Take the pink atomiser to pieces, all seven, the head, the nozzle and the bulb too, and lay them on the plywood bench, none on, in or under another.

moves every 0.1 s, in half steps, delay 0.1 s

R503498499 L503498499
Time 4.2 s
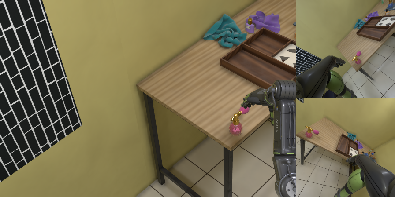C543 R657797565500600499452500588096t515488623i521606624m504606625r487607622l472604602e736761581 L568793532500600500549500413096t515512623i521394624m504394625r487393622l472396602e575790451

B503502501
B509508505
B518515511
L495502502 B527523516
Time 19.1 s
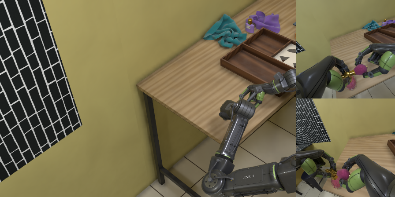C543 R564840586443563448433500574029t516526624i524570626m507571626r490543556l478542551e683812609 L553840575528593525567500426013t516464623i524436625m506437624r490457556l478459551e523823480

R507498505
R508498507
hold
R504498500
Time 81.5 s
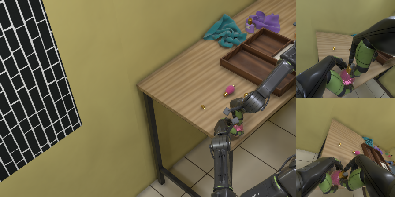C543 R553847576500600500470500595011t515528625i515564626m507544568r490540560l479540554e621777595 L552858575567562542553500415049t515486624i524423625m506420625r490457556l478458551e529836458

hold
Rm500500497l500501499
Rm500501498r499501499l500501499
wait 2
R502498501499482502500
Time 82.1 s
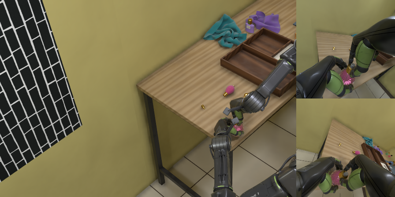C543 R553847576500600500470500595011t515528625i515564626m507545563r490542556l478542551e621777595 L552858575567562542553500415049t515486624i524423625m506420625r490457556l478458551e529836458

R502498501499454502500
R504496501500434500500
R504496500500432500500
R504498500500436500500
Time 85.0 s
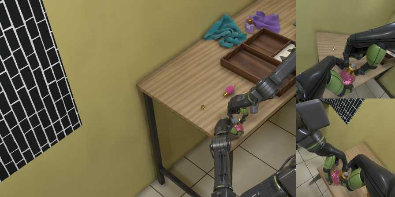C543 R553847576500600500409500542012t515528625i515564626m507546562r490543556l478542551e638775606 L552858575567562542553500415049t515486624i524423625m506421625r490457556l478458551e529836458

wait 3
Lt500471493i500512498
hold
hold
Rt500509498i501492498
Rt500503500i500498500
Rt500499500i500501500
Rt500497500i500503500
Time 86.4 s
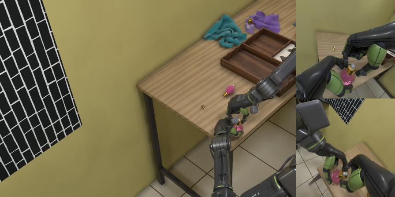C543 R553846576500600500409500542019t515523624i515569625m507546562r490543556l478542551e638775606 L552858575567562541553500415049t514486624i525423625m506420625r490457556l478458551e529836458

Rm500498507r500498506l500498505
Ri500499500m499499507r500499504
Rm499500505l500500502
Rm500500503r500500502l501500502
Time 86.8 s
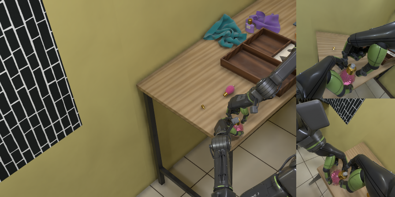C543 R553846576500600500409500542018t515524625i515570626m507543570r490540561l478539555e638775606 L552858575567562542553500415049t514486624i525423625m506420625r490457556l478458551e529836458

Rm500500502r500500502
Rt500505500i500494500m500500502r500500504l501500504
Rl500500503
Rt499505500i500494500
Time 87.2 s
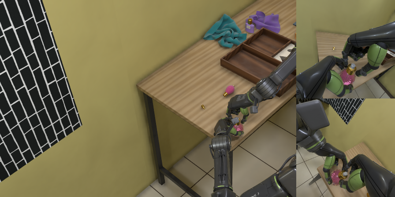C543 R553846576500600500409500542016t515524624i515569626m506543573r490540564l479539558e638775606 L552858575567562542553500415049t514486624i525423625m506420625r490457556l478458551e529836458

Rt499500500i500496500r500500501
Rt500505499i501494499m500501499l500500499
Rt501509498i502490497m500500497r500500497l500500497 Lt504471494
Rt501511497i502489496l501500497
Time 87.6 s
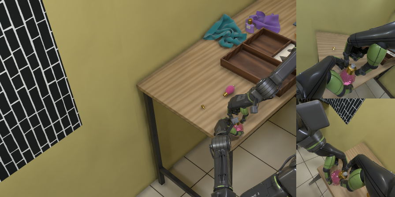C543 R553846576500600500409500542012t515526625i515564626m506543574r490540566l478539559e638775606 L552858575567562542553500415049t514486624i525423625m506420625r490457556l478458551e529836458

Rt501512497i502488496m500500497
Rm500500497r500500497l501501497
Rm500500497
Rm500500497r500500497
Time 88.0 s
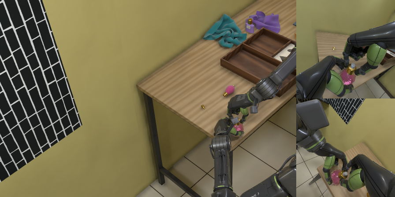C543 R553846576500600500409501542011t515527624i516564625m506544570r490540562l479540556e638775606 L552858575567562542553500415049t515486624i525423625m506421625r490457556l478458551e529836458

Rm500500497r500500497l500500498
hold
Rm500500497r500501497l500500498
hold
hold
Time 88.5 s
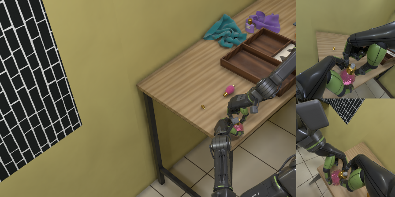C543 R553846576500600500409501542011t515527624i516564625m507544566r490540558l479540553e638775606 L552858575567562542553500415049t515486624i525423625m506421625r490457556l478458551e529836458

Rm500501498r500501499l500501499
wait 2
Rt501508498i501492498
Rt500502500i500498500
Rt500499500i500501500m500500501
Rt500496500i500503500
Rt500496500i500503500
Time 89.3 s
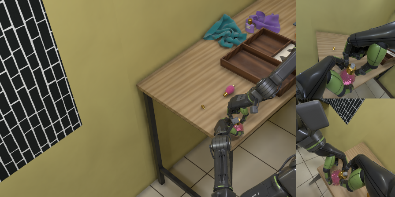C543 R553846576500600500409500542014t515526625i515565626m507545564r490542557l478541551e638775606 L552858575567562542553500415049t515486624i525423625m506421625r490457556l478458551e529836458

hold
Rt500499500i500502500m500499503r500499502l500499502
Rt500501500m500499506r500499504l500499504
Rm500499507l500499503
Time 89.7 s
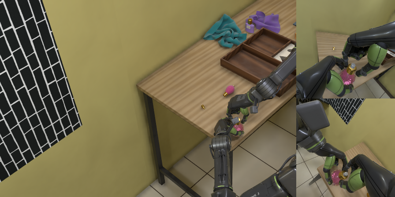C543 R553846576500600500409500542018t515523625i515568626m507544566r490541558l478540552e638775606 L552858575567562542553500415049t516486624i525423625m506421625r490457556l478458551e529836458

Rm500500506r500499506l501499505
Rm500500504
Rr500500504l501499504
Rm500500502l500500502
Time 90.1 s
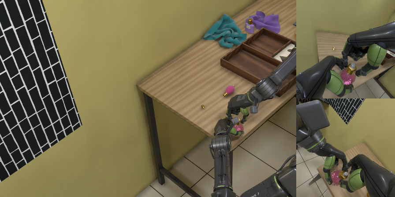C543 R553846576500600500409500542017t515524625i516569626m507543573r491540564l479539558e638775606 L552858575567562542553500415049t516486624i525423625m506421625r490457556l478458551e529836458

Rr500500502
hold
R502498501500506500500
R502498501500528500500
R503498499500548500500
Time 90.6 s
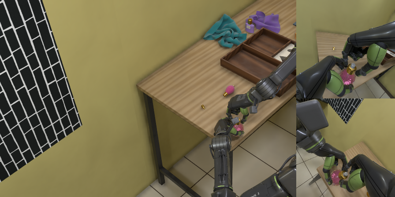C543 R553846576501600500411501546017t515524625i516569626m507543574r491540566l479539559e637775605 L552858575567562542553500415049t516486624i525423625m506421625r490457556l478458551e529836458

R501498498500558500500
R501498498502560501500
R503498499502560501500
R503498499500562500500
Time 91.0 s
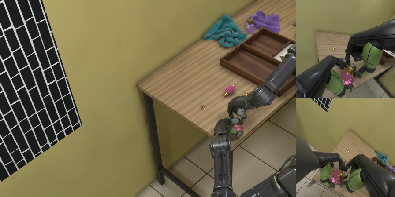C543 R553847576500600500439500579017t515524625i516569626m507543574r491540566l479539559e629776601 L552858575567562542553500415049t516486624i525423625m506421625r490457556l478458551e529836458

R503498499500562500500
R503498499500560500500 Li498512498
R503498499500560500500
R503498499500560500500
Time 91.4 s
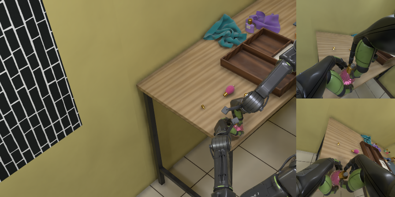C543 R553846576499600499481501598017t515524625i516569626m507543574r491540566l479539559e620778594 L552858575567562542553500415049t516486624i524423625m506421625r490457556l478458551e529836458

R503498499501560498500
R502498501501560498500
R502498501500560500500
R504498500500558500500
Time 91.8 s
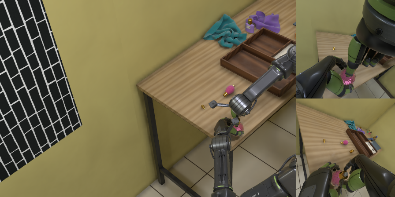C543 R553846576500600499527501596017t515524625i516569626m507543574r491540566l479539559e612782587 L552858575567562542553500415049t516486624i524423625m506421625r490457556l478458551e529836458

R504498500502556501500
R504498501502554501500
R502498501500552500500
R503498499500552500500
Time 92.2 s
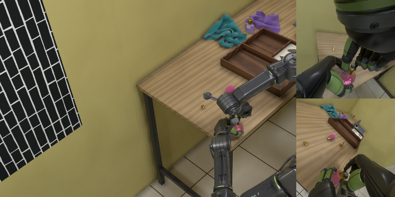C543 R553846576500600500565500576017t515524625i516569626m507543574r491540566l479539559e607786581 L552858575567562542553500415049t516486624i524423625m506421625r490457556l478458551e529836458

R504498500500550500500
R504498501500550500500
R502496501499550502500
R502498501499548502500
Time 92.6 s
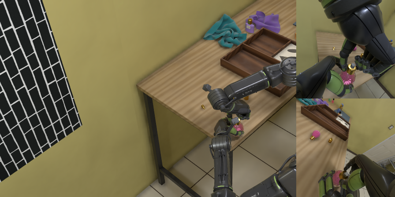C543 R553847576500600500589500546017t515524625i516569626m507543574r491540566l479539559e604786575 L552858575567562542553500415049t516486624i524423625m506421625r490457556l478458551e529836458

R504498501500548500500
R504498500500500500500
hold
hold
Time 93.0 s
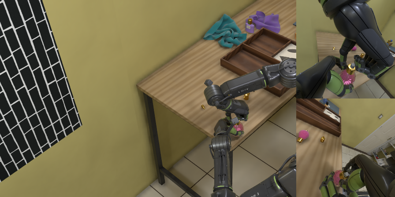C543 R553847576500600500595500532017t515524625i516569626m507543574r491540566l479539559e602785572 L552858575567562542553500415049t516486624i524423625m506421625r490457556l478458551e529836458

hold
hold
hold
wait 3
R504498500500510500500
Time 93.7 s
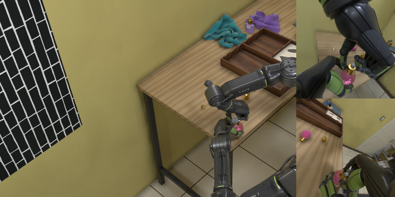C543 R553847576500600500594500533017t515524625i516569626m507543574r491540566l479539559e602784572 L552858575567562542553500415049t516486624i524423625m506421625r490457556l478458551e529836458

R504498500500528500500 Lt502470493i499513498
R503498499500540500500
R503498499500544500500
R503496499500544500500
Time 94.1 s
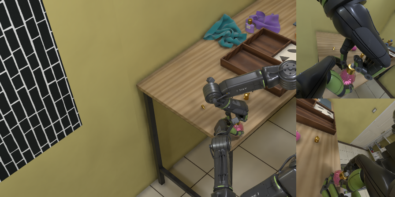C543 R553847576500600500599500511017t515524625i516569626m507543574r491540566l479539559e601786570 L552858575567562542553500415049t516486624i524423625m506421625r490457556l478458551e529836458

R504498500500500500500
hold
hold
hold
